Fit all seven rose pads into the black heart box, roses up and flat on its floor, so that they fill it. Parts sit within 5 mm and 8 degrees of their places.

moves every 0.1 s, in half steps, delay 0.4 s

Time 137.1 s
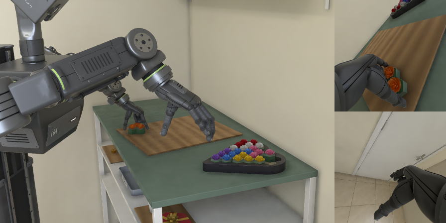C517 R507575460500600500597500476080t513490603i518589604m503589605r489590602l476588586e426548420 L462643679500600495400500505059t513509603i513413604m506464562r492466555l482467550e381564655

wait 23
Lt500495501i500502500
Lt500490501i500505501
Li500505501
Lt499493501i499503500
Lt500493501i500502500
Lt500486502i500510502m500500498r500500498l500500498
Lt501477501i501517502m500500497
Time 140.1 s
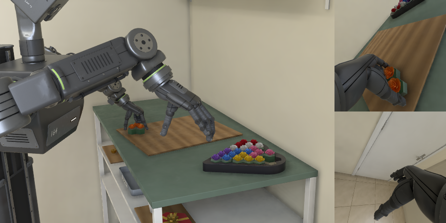C517 R507575460500600500597500476080t513490603i518589604m503589605r489590602l476588586e426548420 L462644679500600495400500505053t513505604i513417606m506464562r492466555l482467550e381564655

Lt501477501r500500497l501500498
Lm500500497l501500498
Lt501478500m500500497r500500498
Lr500500498l500500498
hold
Li500515501m500500497r500500498l500500498
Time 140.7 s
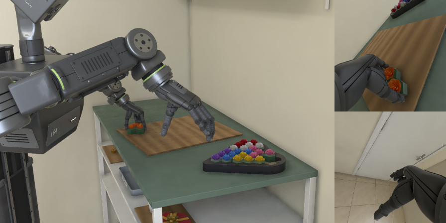C517 R507575459500600500597500476080t513490603i518589604m503589605r489590602l476588586e426548420 L462643679500600495400500505046t513502605i513422607m506464559r492466552l483467548e381564655

hold
Lt502479500r500500498l500499498
L499502499
Lm500499499r499499498
hold
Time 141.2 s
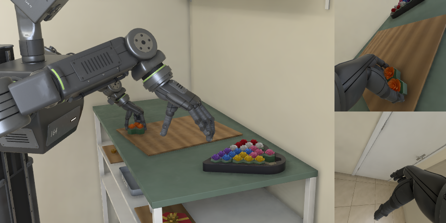C517 R507575459500600500597500476080t513490603i518589604m503589605r489590602l476588586e426548420 L462643679500600495400500505045t512501605i513422607m506463555r492467550l482467545e381564656

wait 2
Le494516498
Re500498500 Lm500500499r500499499l500499499e488530492
L499494499
L500484500500500500500
L500466500
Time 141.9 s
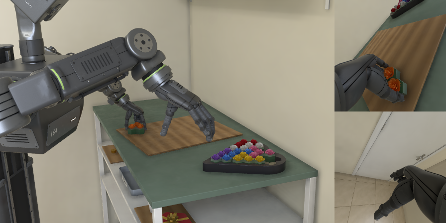C517 R507575459500600500597500476080t513490603i518589604m503589605r489590602l476588586e426548420 L462644679500600495400500505046t513501605i513422607m506462553r491466548l482466544e381564655

L501448499
L511436488500498500500
L531436471500492500500
L553444456500488500500
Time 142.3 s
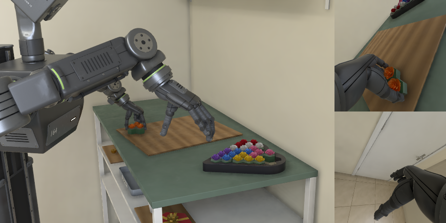C517 R507575460500600500597500476080t513490603i518589604m503589605r489590602l476588586e426547420 L462643679500600495400500505045t513501605i513422607m506462552r491465547l482465543e380567654

L567454445499484499500
L574466437499484499500
L577474434500482497500
L577484432499484499500
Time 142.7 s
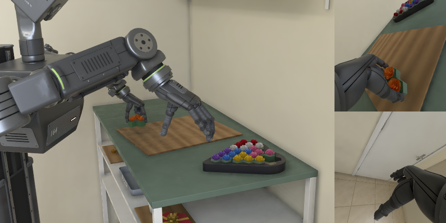C517 R507575460500600500597500476080t513490603i518589604m503589605r489590602l476588586e426547420 L465632676499600495400499502045t513500605i513422607m506463552r491465547l482465543e381557655

L578490430499484499500
L579496429499484499500
L579496431499482499500
L578496436500480497500
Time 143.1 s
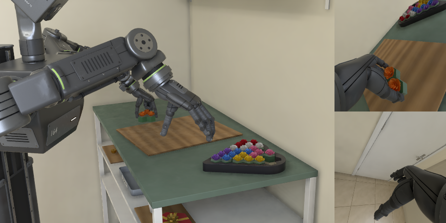C517 R507575460500600500597500476080t513490603i518589604m503589605r489590602l476588586e426547420 L478626666500600496400499492045t513500605i513422607m506463552r491465547l482465543e394542658

L578494436500480497500
L578494436500480497500
L580494434501480499500
L580496434501482499500
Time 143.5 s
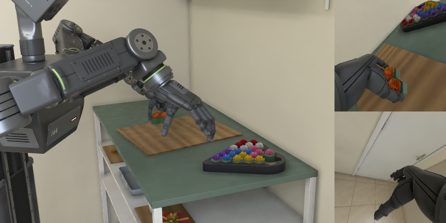C517 R507575459500600500597500476080t513490603i518589604m503589605r489590602l476588586e426547420 L490626656500600495401499485045t513500605i513422607m506463552r491465547l482465543e403543662

L580496434501482499500
L578498433501482499500
L578498433500482500500
L577498434500482500500
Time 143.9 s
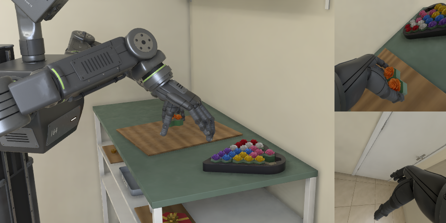C517 R507575460500600500597500476080t513490603i518589604m503589605r489590602l476588586e426547420 L503625645501600495404499473045t513500605i513422607m506463552r491465547l482465543e415553667

L577498434499482499500
L577498434500482497500
L578500433501482499500
L578498433501482499500t500479500r500499500e607534451
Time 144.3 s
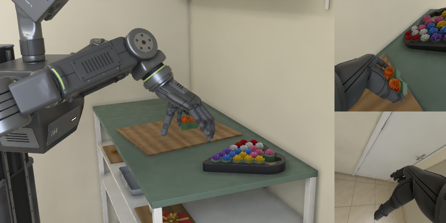C517 R507575460500600500597500476080t513490603i518589604m503589605r489590602l476588586e425547420 L518625634501600495407500463045t513500605i513422607m506463552r491465547l482465543e433561667

L578500433501482499500
L578498433501482499500
L578498433501482499500e596520430
L578496433501482499500e593504425
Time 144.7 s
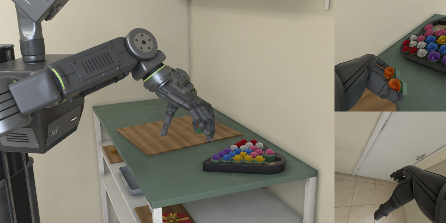C517 R507575460500600500597500476080t513490603i518589604m503589605r489590602l476588586e425547420 L531625623502600495412500453045t513500605i513422607m506463552r491465547l482465543e452568662

L578498436501484499500e587492420
L578496436501484499500e585482413
L577498434500482497500e578480406
L577500434500482497500e575480400
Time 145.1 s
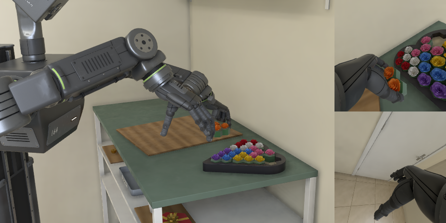C517 R507575459500600500597500476080t513490603i518589604m503589605r489590602l476588586e425547420 L545625611502600496417499444045t512500605i513422607m506463552r492464547l482465543e469573652

L575502436499482499500e568476392
L577506437501482499500e562478381
L577506437501482499500e556480370
L571512440501484499500e548492364
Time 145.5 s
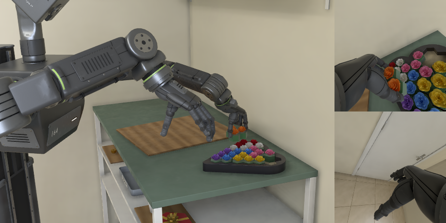C517 R507575459500600500597500476080t513490603i518589604m503589605r489590602l476588586e425548420 L559625600503600496424500436045t512500605i513422607m506463552r492464547l482465543e484571638

L563518447500486497500
L550520459500490497500
L534522471500492497500
L518520486
